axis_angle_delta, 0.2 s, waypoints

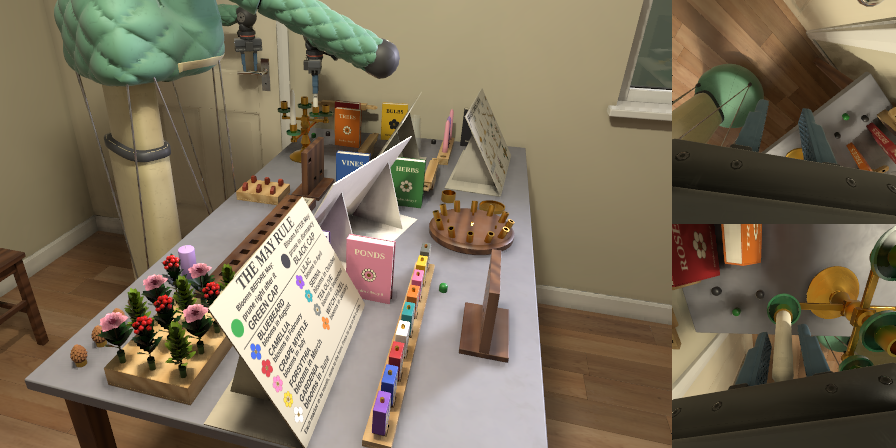R 609 -48 247, 0 0 -100, -70 -71 0, 32. L 525 283 292, 0 0 -100, 89 -45 1, 36. Base. Camera -764 -1639 750, 60 64 -47, 73 -68 0

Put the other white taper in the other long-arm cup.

right position: 0.0 0.0 0.2; rotation: 0.22 -0.21 -0.95 0.1
left position: 0.0 0.0 0.0
base: 0.0 0.0 0.0
